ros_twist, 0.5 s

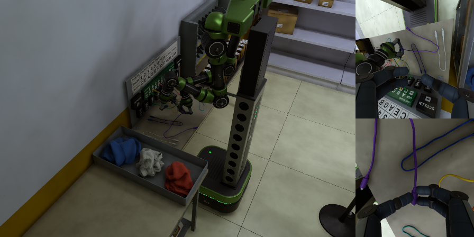R 307 100 70, 16 -1 -99, 98 -14 16, 4, tips 0 -11 127, 12 11 130, -12 9 131. L 301 324 314, 10 -46 -88, 24 87 -43, 22, tips 0 20 129, 12 -19 130, -12 -19 130. Base. Camera -438 1565 1490, 36 -65 -67, -87 -48 1

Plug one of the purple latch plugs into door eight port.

right_twist: {linear: {x: 0.023, y: 0.031, z: 0.177}, angular: {x: 0.50, y: -0.89, z: 0.77}}
right_gripper: {position: 0.000}
right_thumb: {thumb_x: 0.000, thumb_y: 0.002, thumb_z: -0.002}
right_index: {index_x: 0.000, index_y: -0.004, index_z: -0.002}
right_middle: {middle_x: 0.000, middle_y: -0.004, middle_z: -0.002}
left_twist: {linear: {x: -0.001, y: -0.001, z: 0.001}, angular: {x: 0.00, y: 0.00, z: 0.00}}
left_gripper: {position: 0.022}
left_thumb: {thumb_x: 0.000, thumb_y: 0.000, thumb_z: 0.000}
left_index: {index_x: 0.000, index_y: 0.000, index_z: 0.000}
left_middle: {middle_x: 0.000, middle_y: 0.000, middle_z: 0.000}
cmd_vel: {linear: {x: 0.000, y: 0.000}, angular: {z: 0.000}}
